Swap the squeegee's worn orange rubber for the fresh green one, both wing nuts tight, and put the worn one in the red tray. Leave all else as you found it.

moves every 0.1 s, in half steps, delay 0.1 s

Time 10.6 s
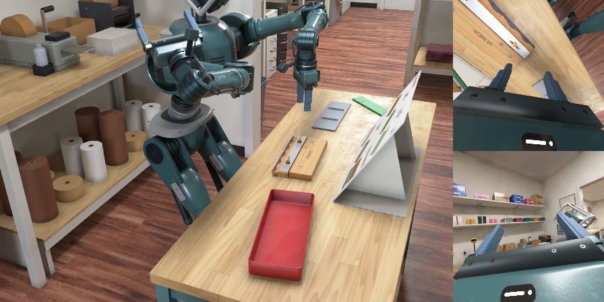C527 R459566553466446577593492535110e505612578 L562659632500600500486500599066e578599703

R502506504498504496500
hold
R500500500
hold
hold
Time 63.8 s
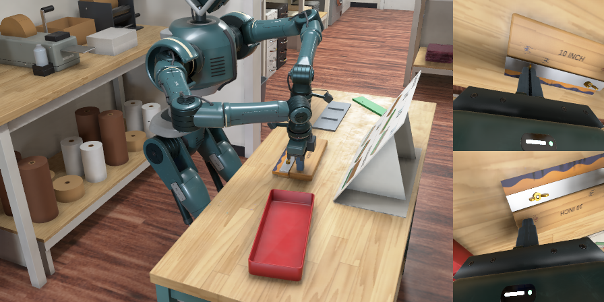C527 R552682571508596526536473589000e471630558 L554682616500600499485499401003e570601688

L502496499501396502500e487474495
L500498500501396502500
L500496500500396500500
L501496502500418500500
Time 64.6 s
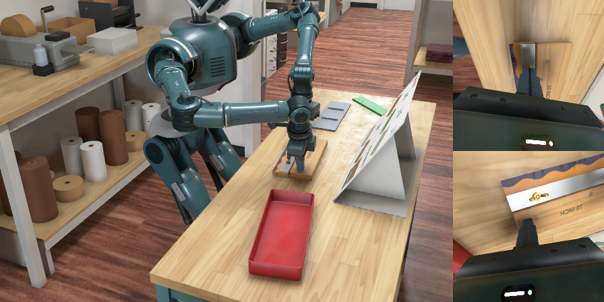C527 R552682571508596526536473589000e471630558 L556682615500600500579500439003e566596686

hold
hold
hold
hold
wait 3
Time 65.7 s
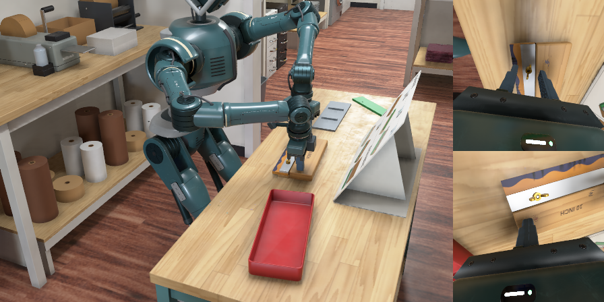C527 R552682571508596526536473589000e471630558 L556681615500600500579500438043e567595686

L500502500500508500500
L500502500500544500500
L502500499500582500500
L502500499500600500500
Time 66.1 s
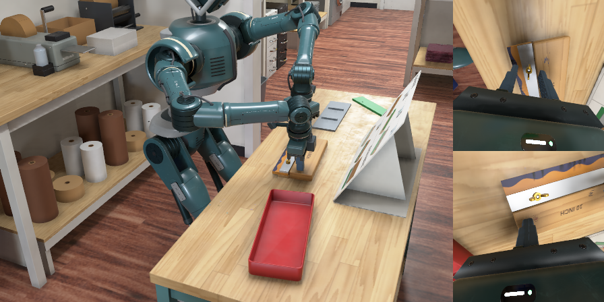C527 R552682571508596526536473589000e471630558 L556681616500600500555500417043e568597687

L499502498500604500500
L499502498500604500500
L501502497500604500500
L502500499500604500500
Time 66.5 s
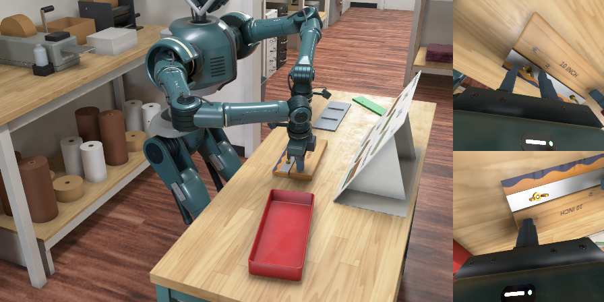C527 R552682571508596526536473589000e471630558 L554681617500600500471500404043e570602688

L500502500500604500500
L500502500500604500500
L500502500500604500500
L502502499500604500500
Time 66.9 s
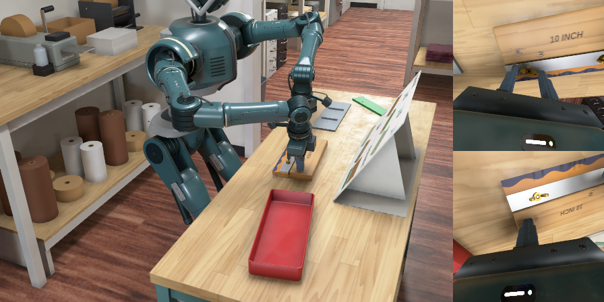C527 R552682571508596526536473589000e471630558 L554681619500600500417500445043e572606689

L501502497500604500500
L500500500500604500500
L498500501500604500500
L499502498500604500500e501504502
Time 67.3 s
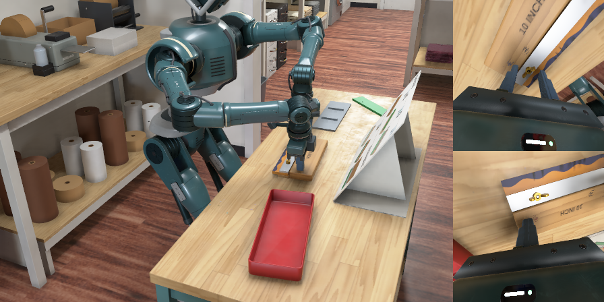C527 R552682571508596526536473589000e471630558 L555682620500600500402500520043e573609689

L499502498500598500500
L499500498500560500500
L500500500500522500500
hold
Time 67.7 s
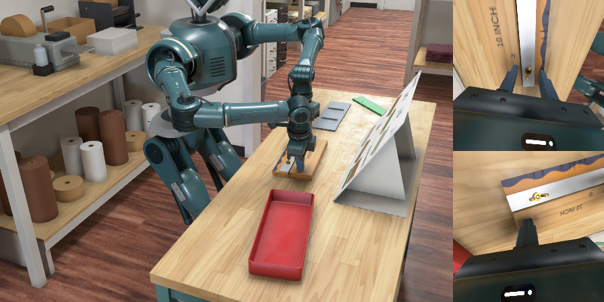C527 R552682571508596526536473589000e471630558 L556682620500600500422500562043e573609689

hold
L500502500500498500460
L500502500500498500460
L502500499500500500460
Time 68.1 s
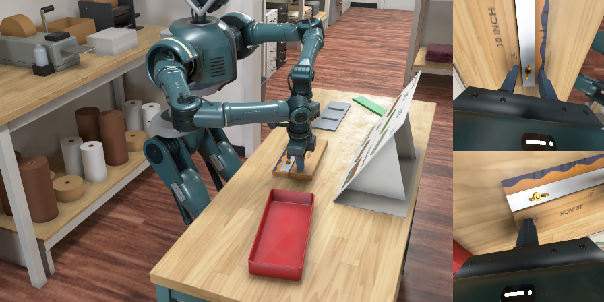C527 R552682571508596526536473589000e471630558 L556682620500600500421500562031e573609689

hold
hold
hold
hold
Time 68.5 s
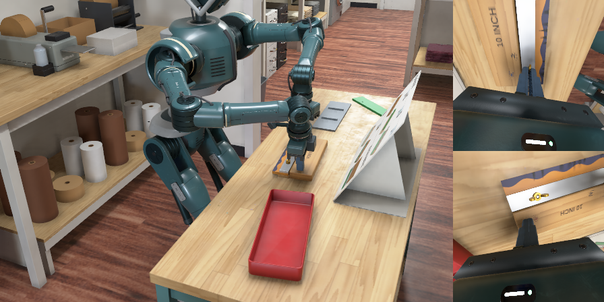C527 R552682571508596526536473589000e471630558 L556682620500600500422500562003e573609689

hold
L500500500500492500500
L500500500500456500500
L500500500500418500500
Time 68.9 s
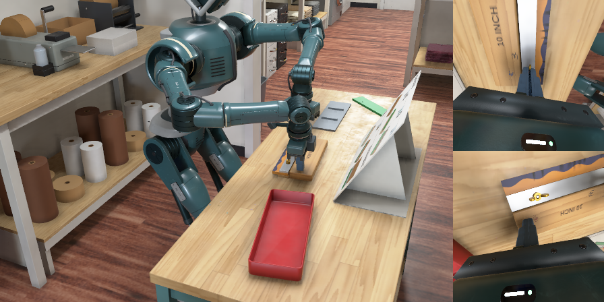C527 R552682571508596526536473589000e471630558 L556682620500600500414500550003e573609689

L502500499500400500500
L502500499500396500500
L502500499500396500500
L500500500500396500500
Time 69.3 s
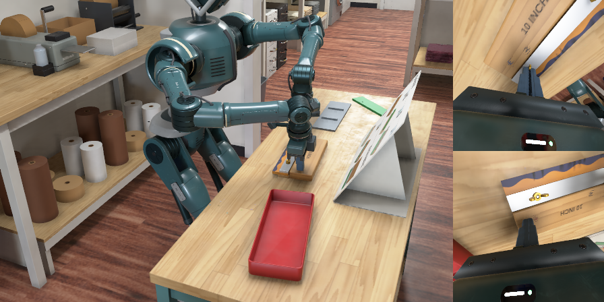C527 R552682571508596526536473589000e471630558 L555682619500600500403500476003e572607689

L500500500500396500500
L500500500500396500500e494482496
L500500500500396500500
L500498500500396500500
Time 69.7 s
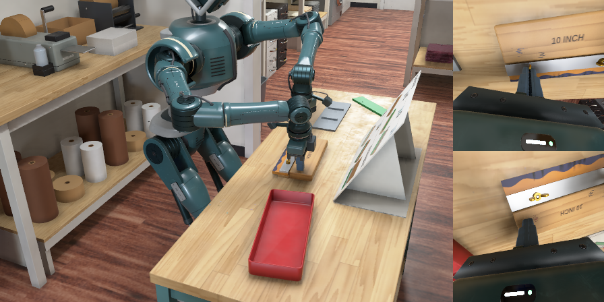C527 R552682571508596526536473589000e471630558 L554681617500600499457499410003e571603688

L500498500500394500500
L500500500500396500500
L500500500501396502500
L500500500501396502500e486476493
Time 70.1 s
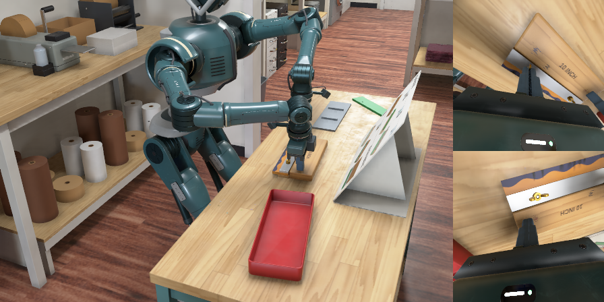C527 R552682571508596526536473589000e471630558 L555681616500600499524499403003e570600688

L502498499502396499500
L502498499502404499500
L500500500500440500500
L500500500500478500500
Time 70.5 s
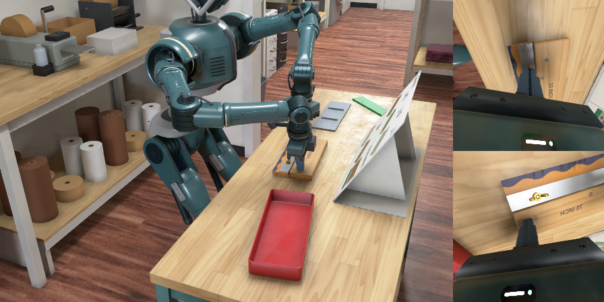C527 R552682571508596526536473589000e471630558 L556681615500600500578499438003e567596686

hold
hold
L500500500500500500540
hold
L502500499
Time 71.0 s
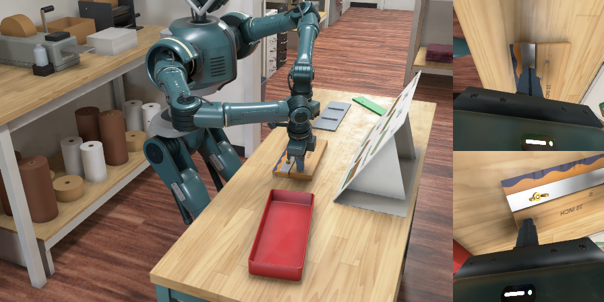C527 R552682571508596526536473589000e471630558 L556681615500600500579500438010e567595686

hold
hold
hold
hold
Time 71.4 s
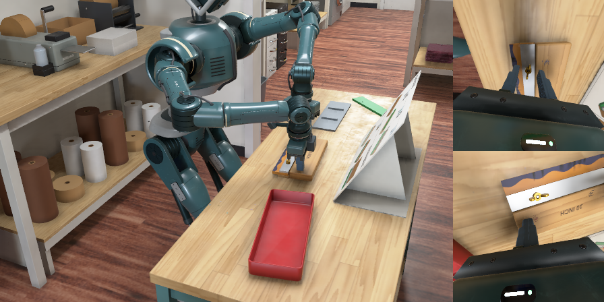C527 R552682571508596526536473589000e471630558 L556681615501600500579499438043e567596686

hold
L500500500500508500500
L500502500500544500500
L500502500500582500500
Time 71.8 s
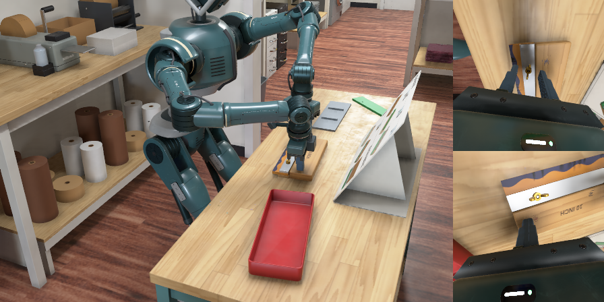C527 R552682571508596526536473589000e471630558 L556681616501600500563499422043e567596687

L502504499500600500500
L502504499500604500500
L500502500500604500500
L499500498500604500500
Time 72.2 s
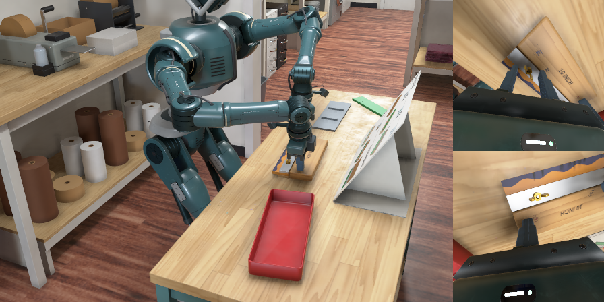C527 R552682571508596526536473589000e471630558 L555681616500600499500499400043e570601688

L499500498500604500500
L502502499500604500500
L502502499500604500500
L499502498500604500500
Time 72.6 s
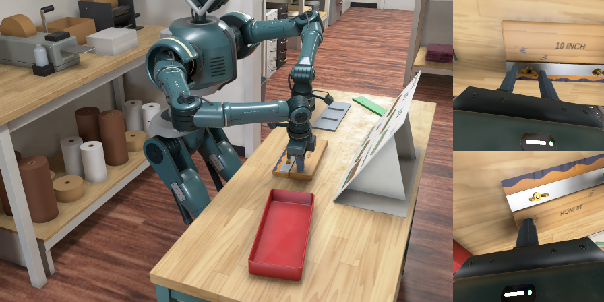C527 R552682571508596526536473589000e471630558 L554681618500600500423499437043e572605689

L499502498500604500500
L497502499500604500500
L500500500500604500500
L500502500500604500500
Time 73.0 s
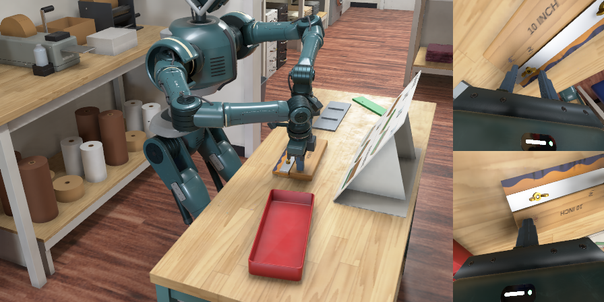C527 R552682571508596526536473589000e471630558 L555682620499600500400499500043e573608689

L502502499500604500500e502508499
L500500500500598500500
L500500500500562500500
L500502500500522500500
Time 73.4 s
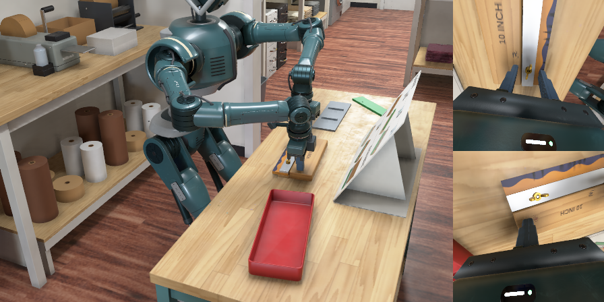C527 R552682571508596526536473589000e471630558 L556682620500600500421500561043e573610689

hold
hold
L499500498500500500460
L499500498500500500460
L500500500500500500460
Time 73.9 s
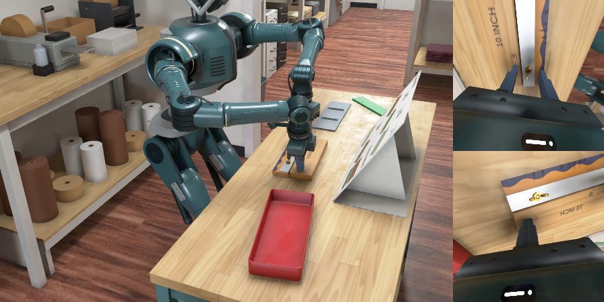C527 R552682571508596526536473589000e471630558 L556682620500600500422500562033e573610689

L500500500500500500467
hold
hold
hold
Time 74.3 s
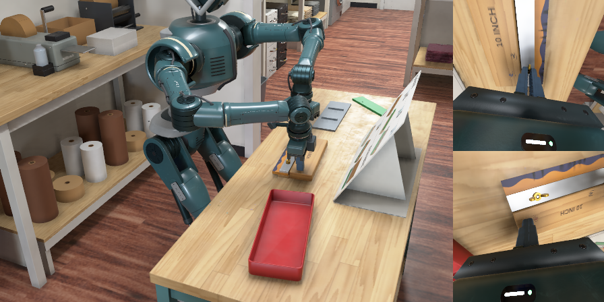C527 R552682571508596526536473589000e471630558 L556682620500600500422500562003e573610689

hold
L500502500500476500500
L499500498500434500500
L499500498500406500500
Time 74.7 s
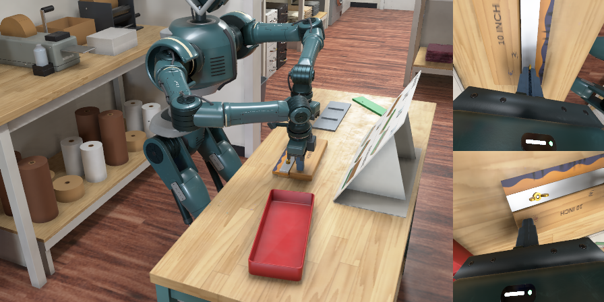C527 R552682571508596526536473589000e471630558 L556682620500600500406500534003e573609689

L500500500500398500500
L500500500500396500500e495484498
L502500499501396502500
L501498497501396502500
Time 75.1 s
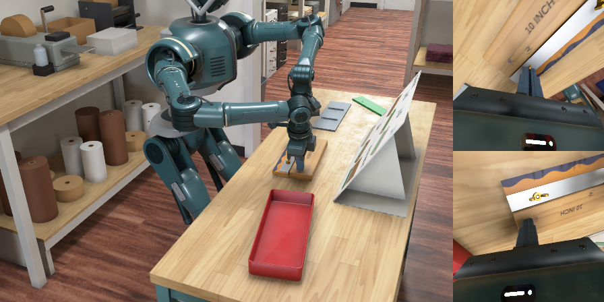C527 R552682571508596526536473589000e471630558 L554682619499600500409499458003e572607689

L501498497500396500500
L502500499500396500500
L500500500500396500500
L500498500500396500500e491478495
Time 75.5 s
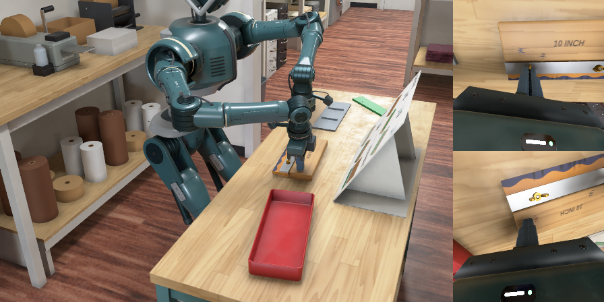C527 R552682571508596526536473589000e471630558 L554681617499600500457499410003e571604688

L500498500500396500500
L501500502500396500500
L500500500500394500500
L500500500503396501500
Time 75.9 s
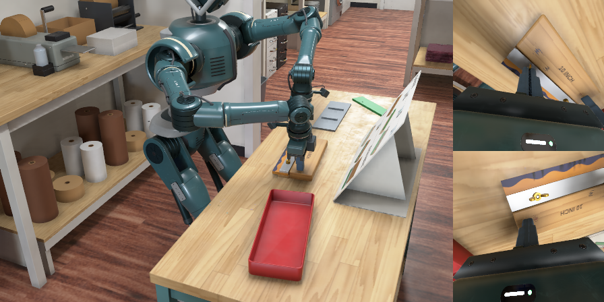C527 R552682571508596526536473589000e471630558 L555681616500600499542499409003e569599688

L502498499501396502500
L502500499500420500500
L500500500500460500500
hold
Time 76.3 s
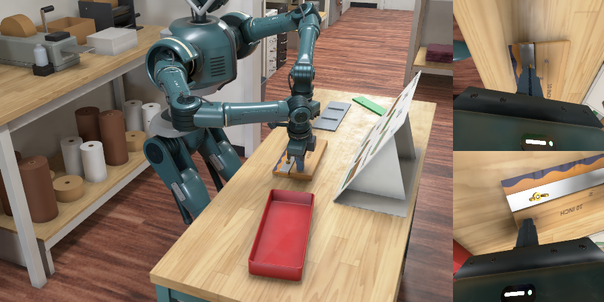C527 R552682571508596526536473589000e471630558 L556681615500600499579500438003e568597687

hold
L502500499500502500540
hold
hold
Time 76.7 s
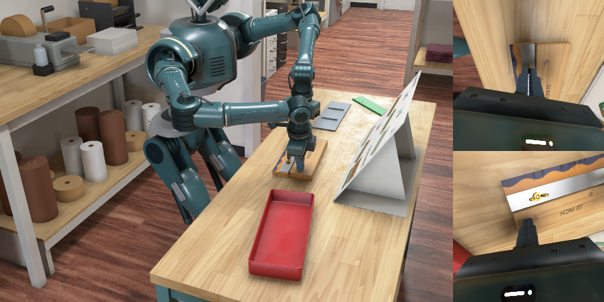C527 R552682571508596526536473589000e471630558 L556681615500600499578500438019e568597687

hold
hold
hold
hold
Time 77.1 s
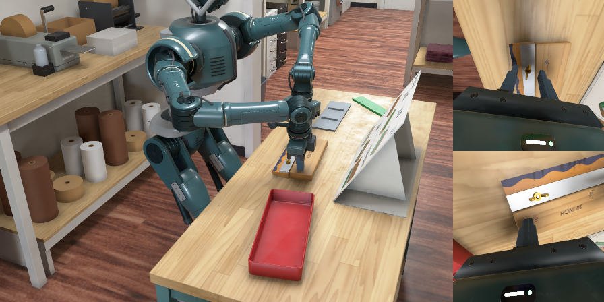C527 R552682571508596526536473589000e471630558 L556681615500600499578500438043e568597687

hold
L499500498500506500500
L499502498500542500500
L500502500502582499500
L502502499500602500500
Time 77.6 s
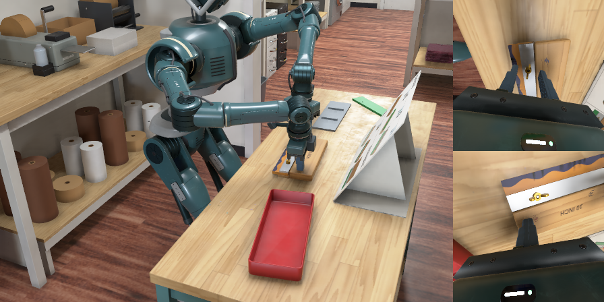C527 R552682571508596526536473589000e471630558 L556681615500600500555500417043e569598687

L499502498500604500500
L500502500500604500500
L500500500500604500500
L500500500500604500500
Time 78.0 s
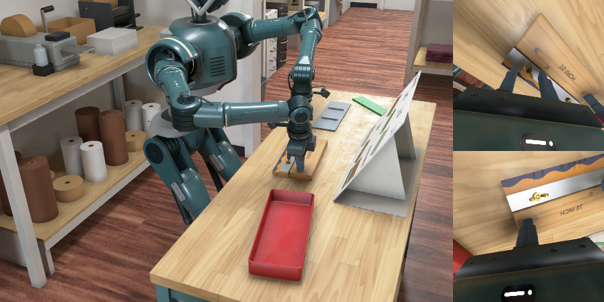C527 R552682571508596526536473589000e471630558 L554681616500600500490500401043e571603688

L501502502500604500500
L502504499500604500500e503508503
L502502499500604500500
L499500498500604500500
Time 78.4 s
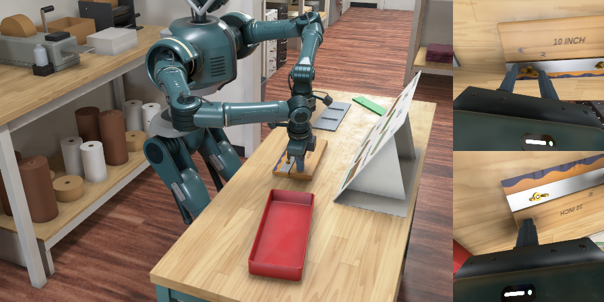C527 R552682571508596526536473589000e471630558 L554681618500600500423500437043e572605689

L500502500500604500500
L500502500500604500500
L502502499500604500500
L499502498500604500500
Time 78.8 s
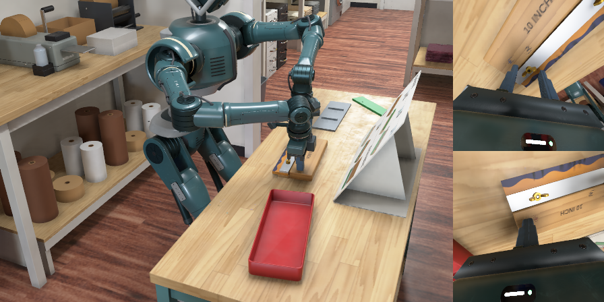C527 R552682571508596526536473589000e471630558 L555681620500600500400500510043e573609689

L499502498500598500500
L500500500500562500500
L500500500
hold
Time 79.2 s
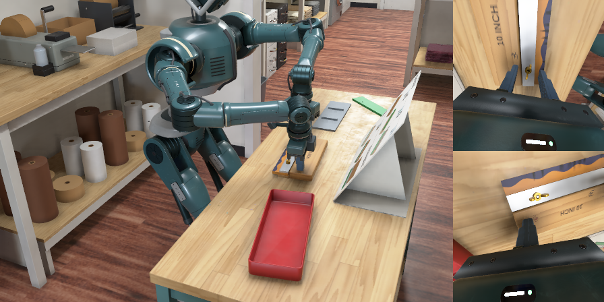C527 R552682571508596526536473589000e471630558 L556682620500600500422500562043e573610689

hold
L500502500500500500460
L500502500500500500460
L502500499500500500462
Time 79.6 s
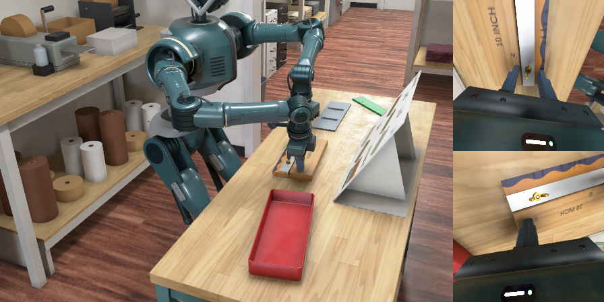C527 R552682571508596526536473589000e471630558 L556682620500600500422500562029e573610689

hold
hold
hold
hold
